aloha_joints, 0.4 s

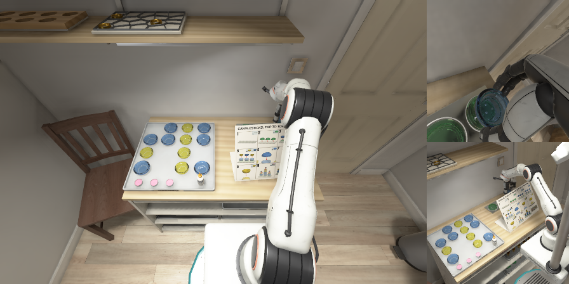R joints 14 50 73 -56 44 66, 793 -266 105, 1 0 -100, 50 -86 1, 79, tips 21 14 177, 33 115 178, 9 115 178, -14 60 80, -31 59 73. Torso joints 586. Base. Head 0 50. Camera 20 155 828, 64 0 -77, 0 -100 0
[0.245, 0.873, 1.266, -0.979, 0.772, 1.143, 0.58, 0.021, 0.014, 0.177, 0.033, 0.115, 0.178, 0.009, 0.115, 0.178, -0.014, 0.060, 0.080, -0.031, 0.059, 0.073, 0.586, 0.000, 0.000, 0.000, -0.001, 0.881]

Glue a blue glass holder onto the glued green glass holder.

[0.266, 0.912, 1.244, -0.998, 0.751, 1.164, 0.47, 0.021, 0.027, 0.176, 0.033, 0.109, 0.177, 0.009, 0.108, 0.177, -0.014, 0.061, 0.080, -0.030, 0.059, 0.073, 0.587, 0.000, 0.000, 0.000, -0.002, 0.881]
